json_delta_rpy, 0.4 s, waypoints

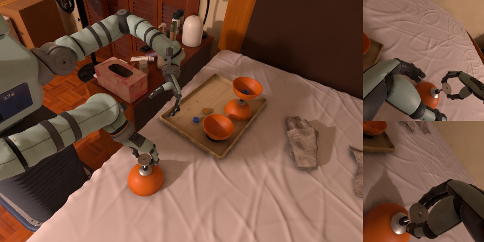R 601 143 124, 1 0 -100, 98 20 1, 36, tips 13 14 105, 17 63 106, 3 63 106. L 555 293 206, -10 -96 -26, -88 -3 48, 70, tips 13 2 105, 18 -80 105, 3 -81 105. Base. Camera 837 -127 687, -29 61 -74, 85 52 9

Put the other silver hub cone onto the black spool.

{"right": {"position": {"x": 1.2, "y": 0.9, "z": -2.7}, "rotation": {"roll": 1.3, "pitch": -0.4, "yaw": 0.0}, "grip": 0.27, "thumb": {"thumb_x": -0.4, "thumb_y": 5.3, "thumb_z": -0.2}, "index": {"index_x": -0.3, "index_y": -3.3, "index_z": -0.4}, "middle": {"middle_x": 0.2, "middle_y": -3.2, "middle_z": -1.4}}, "left": {"position": {"x": 0.0, "y": -0.2, "z": 0.0}, "thumb": {"thumb_x": 0.1, "thumb_y": -0.7, "thumb_z": 0.1}, "index": {"index_x": -0.1, "index_y": -0.2, "index_z": 0.0}, "middle": {"middle_x": 0.0, "middle_y": -0.2, "middle_z": 0.0}}}
